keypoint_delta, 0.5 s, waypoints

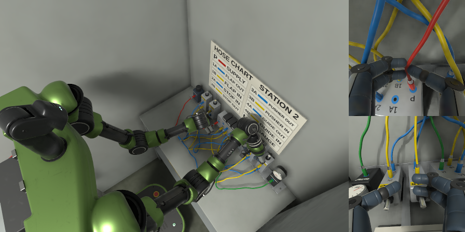R 291 1101 419, 7 100 5, -55 0 84, 18, tips 0 -18 130, 12 16 131, -12 17 131. L 101 1218 652, 38 93 1, -27 9 96, 0, tips 0 9 130, 12 -9 131, -12 -7 132. Base. Camera 1277, -8 85 52, 100 10 0

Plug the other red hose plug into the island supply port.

R500500500498500504503500496t500500500i500500500m500500500 L504500502500499499500499499t500492495i500507496m500508496
